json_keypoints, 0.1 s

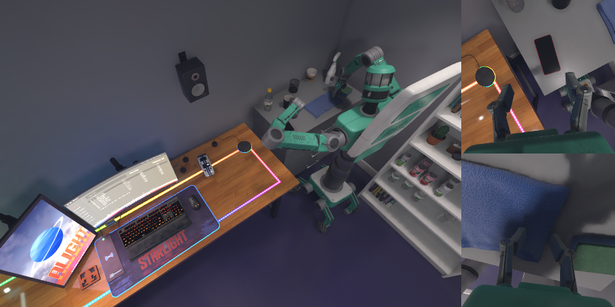R 505 -304 144, -2 8 -100, 12 -99 -9, 43. L 387 296 303, 38 -11 -92, -22 -98 3, 88. Base. Camera -497 1150 1581, 52 -22 -82, -47 -88 -6
{"right": {"points": [507.4, -313.7, 263.3, 501.5, -272.4, 146.4, 508.9, -334.8, 141.0]}, "left": {"points": [341.6, 309.6, 413.0, 374.9, 243.3, 304.3, 398.4, 348.5, 300.9]}, "base": [0.0, 0.0, 0.000]}

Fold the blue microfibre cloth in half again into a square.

{"right": {"points": [506.8, -313.4, 251.2, 501.5, -272.2, 134.3, 508.9, -334.6, 129.0]}, "left": {"points": [338.7, 366.1, 417.8, 375.6, 295.4, 311.6, 405.5, 405.4, 309.9]}, "base": [0.0, 0.1, 0.000]}
